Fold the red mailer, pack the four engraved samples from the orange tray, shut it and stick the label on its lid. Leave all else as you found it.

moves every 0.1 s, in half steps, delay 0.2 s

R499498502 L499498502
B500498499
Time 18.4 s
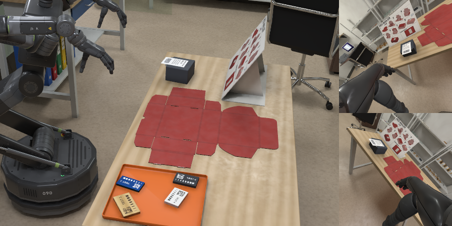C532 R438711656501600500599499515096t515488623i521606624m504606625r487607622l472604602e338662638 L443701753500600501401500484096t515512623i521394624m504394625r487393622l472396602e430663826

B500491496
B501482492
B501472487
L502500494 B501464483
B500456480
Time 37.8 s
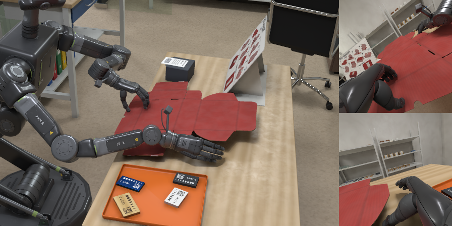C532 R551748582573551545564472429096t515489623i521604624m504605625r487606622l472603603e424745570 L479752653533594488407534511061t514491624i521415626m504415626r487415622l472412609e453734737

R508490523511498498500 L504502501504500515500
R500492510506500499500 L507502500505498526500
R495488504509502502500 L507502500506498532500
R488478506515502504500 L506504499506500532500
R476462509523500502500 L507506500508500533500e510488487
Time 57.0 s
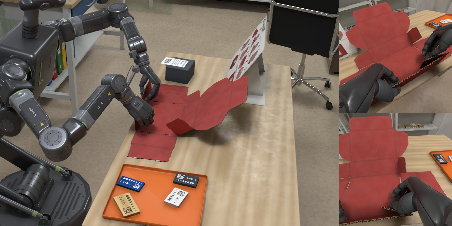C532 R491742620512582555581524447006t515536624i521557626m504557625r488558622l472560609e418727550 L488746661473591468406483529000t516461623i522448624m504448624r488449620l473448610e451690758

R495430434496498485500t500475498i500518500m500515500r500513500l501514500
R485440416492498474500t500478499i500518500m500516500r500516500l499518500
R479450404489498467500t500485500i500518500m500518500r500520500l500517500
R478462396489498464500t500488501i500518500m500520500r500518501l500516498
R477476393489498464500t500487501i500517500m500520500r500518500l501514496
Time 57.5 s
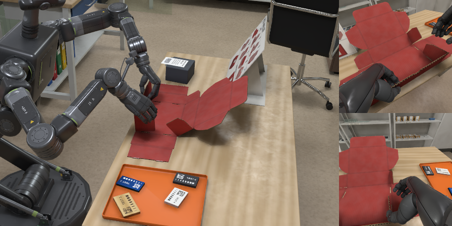C532 R490726603525582552584508447061t515506623i521583626m504581626r488580622l472584610e407720540 L488746661473591468406483529000t516461623i522448624m504448624r488449620l473448610e451690758

R480502396490500463500t500486500i500515499m500518500r500519500l500514494
R485524396490502463500r500514499
R488546399492502464500l499507496
R491556401493502465500
R492554414494502471500
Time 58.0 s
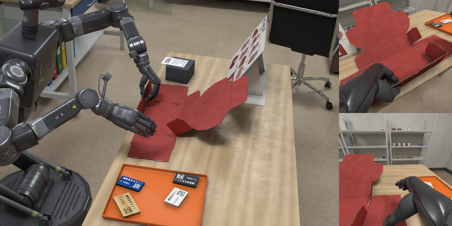C532 R487727576549575545582478447096t515489623i521603625m504604626r488605622l472602604e376714528 L488746661473591468406483529000t515461623i522448624m504448624r488449620l473448610e451690758

R491544431495502476500
R493538442497502478500
R494530458498500483500
R496516479
hold
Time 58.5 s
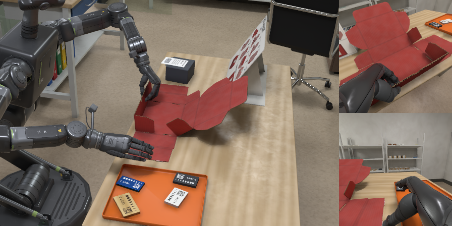C532 R485739558564565541575459447096t515489623i521603625m504605626r488605622l472600604e363705527 L488746661473591468406483529000t515461623i522448624m504448624r488449620l473448610e451690758

hold
hold
L492506504500500487500t502469484m501511493
R500500503 L486502505497500473500
R508510509498498499500 L489488504496500475500
R519522514498496499500 L499472502
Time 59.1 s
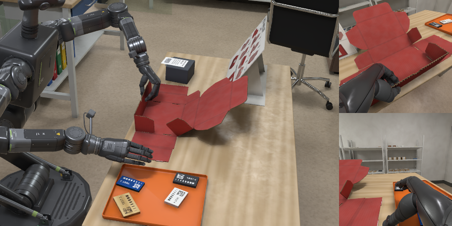C532 R486739557565564541574459447096t515489623i521603625m504605626r488605622l472600604e363705527 L487746661479592468405488529000t515461623i522448624m504448624r488449620l473448610e450690760

R526528515500494500500 L510456500503500510500e501470488
R528528516500494500500 L514454498505500524500e506464479
R520518523 L508466499503500520500
R512512531500498500500 L502486501502500511500
R507502538
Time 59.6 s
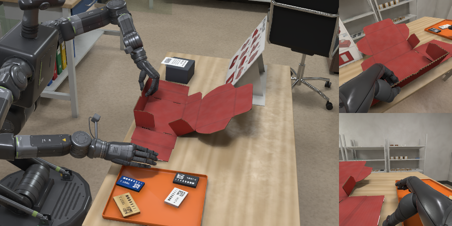C532 R491745560563564544576458451096t515489623i521603625m504605626r488605622l472600604e369715528 L489738661478592468405487529000t515461623i522448624m504448624r488449620l473448610e450685758

R506496539 L496500502500500497500
R506488532503496502500 L489518504498500486500
R507480528509494504500t504499500 L480536503495500476500
R511464533515490506500t508498500 L476548502495500474500
R515454544518488509500t509498500 L477548498495502474500
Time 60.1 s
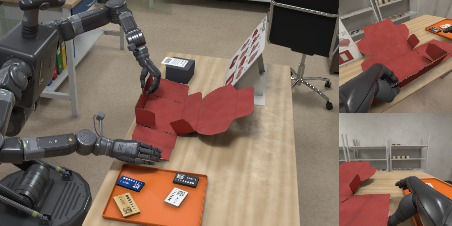C532 R493746567561564546578460452096t508491623i521603625m504605626r488605622l472600604e372718529 L488740662481593468405491529000t515461623i521448624m504448624r488449620l473448610e449687761

R521452553520488513500t509498500 L484530498
R528462556522486514500t506499500 L493514500498500493500
R538482556524484515500t504499500
R547502555524484515500 L497510500
R554514555522484517500t502501500
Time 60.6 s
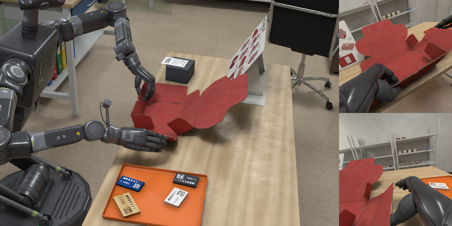C532 R498736579550561562586475456096t517488623i521603625m504605626r488605622l472600604e382716530 L486746662496594465404507529000t515461623i521448624m504448623r488450620l473448610e449692763

R557516555522486517500t501502500
R564518545522488514500
R564518535519490512500t502502501 Lm501510495
R546512519511494508500t503502501
R520502510t503502501
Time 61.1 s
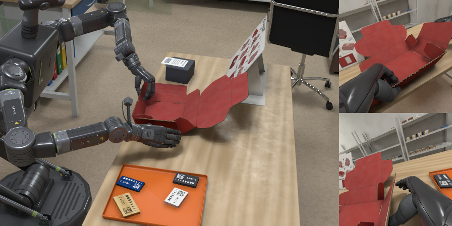C532 R511740592533552579593495465096t516488622i521603625m504605626r488605622l472600604e400721537 L486746661496593465404507529000t515461623i521448624m504448623r488450620l473448610e449692763

Rt502503500
hold
hold
Rt503502500
Rt503503501
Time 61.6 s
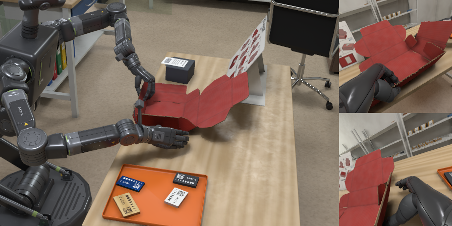C532 R515741593529551581594498467096t515489623i521603625m504605626r488605622l472601604e403723538 L486746661496593465404507529000t515461623i521448624m503448623r488450620l473448610e449692763

Rt504503501
hold
hold
Rt503502500
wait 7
Rt502501500 Li498520490
hold
hold
hold
hold
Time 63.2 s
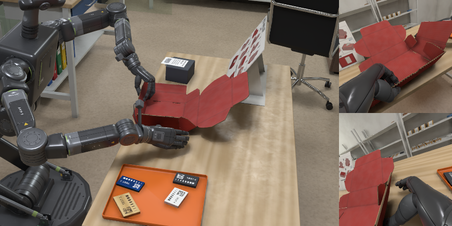C532 R515741593530551581594498467096t516492622i521603625m504605626r488605622l472602603e403722538 L486746661496593465404507529000t515461623i520448624m503448624r488450620l473448610e449692763

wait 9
Lt502469484r500501500
hold
hold
hold
Rt503500500
hold
hold
R522504511508494503500
R544510518516486509500
R558510526522482511500
R557506527522482511500
R551504528520482510500
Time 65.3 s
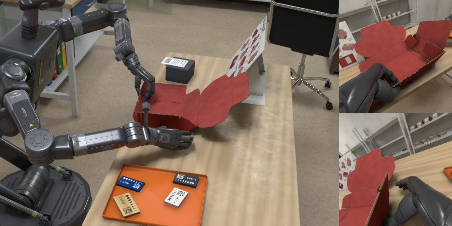C532 R522743596521544587596505474096t516492622i521603625m504605626r488605622l472602603e412727545 L486746661496593465404507529000t515461623i520448624m503448624r488450620l473448610e449692763

R544502528517478508500 L496510502502502504500
R524494528511476496500 L499510502503502512500
R504486528504474485500 L506510499504502521500e508484483
R482472521498480476500 L508510499505500526500
R465460517496486472500i500502499 L508510499505500526500
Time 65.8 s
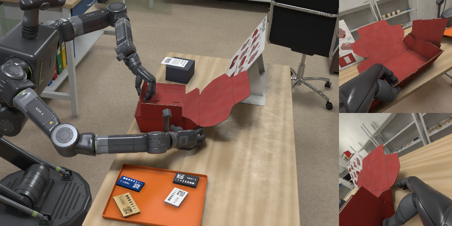C532 R530743602502534594600508495096t516493622i521603625m504605626r488605622l472602603e427730561 L487746661491593466404502529000t515461623i520448624m503448623r488450620l473448610e449690762

R455460514496494475500e460512460 L507510500505500526500
R450462513496496479500e457510458 L507510500505502526500
R446468515498496486500i501504499e455510459
R444474515500496490500e456510462 L499510502
R444476515500498497500i502505499e457502463 Lt501468484i499520489m502509496
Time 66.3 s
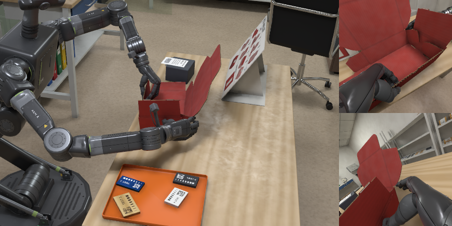C532 R520734605502536593599489503096t517493622i520602625m504605626r488605622l472602603e418732553 L489746661474591468406483529000t515461623i520448624m503449623r488451620l473448610e451688758

R446478515500498503500e461494469 L498510503502500504500
R463484513 Lm501508496r500501500
Lt501467483i499519490m500506497
Ri503497501 L497514500
Ri503496502 Lr500502499
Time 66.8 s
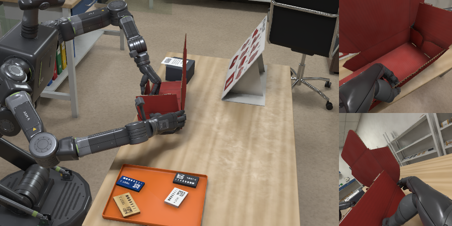C532 R510731607501536593599489503096t517492622i520609623m504606626r488605622l472602603e410732547 L489745661474591468405483528000t514462623i521449624m505449624r488451620l473448610e451688758

Ri503495502m500499500
Rt501501500
Ri503495502
hold
Ri504495502
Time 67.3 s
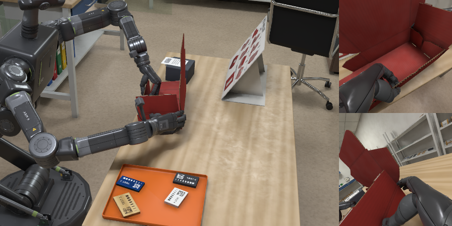C532 R510731607501536593599489503096t517492622i520607624m504606625r488605622l472602603e410732547 L489745661474591468405483528000t514462623i520449624m505449624r488451620l473448610e451688758

Rt500500501
Rm501498500 Lt502467483i500518491m500505498r501502499
Ri503495502
R497496508t500501500
hold
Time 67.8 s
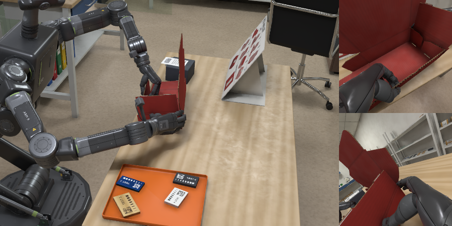C532 R510731607501536593599489503096t517492623i521605625m505605625r488605622l472602603e410732547 L488745661474591468405483528000t514462623i519449624m505449624r489451620l473448610e451688758

Rm500498500
hold
hold
Rm499499499
Rm499499500
hold
Rt500501500
hold
hold
hold
Rm500498501
hold
Lt503467483i500517491r500503498
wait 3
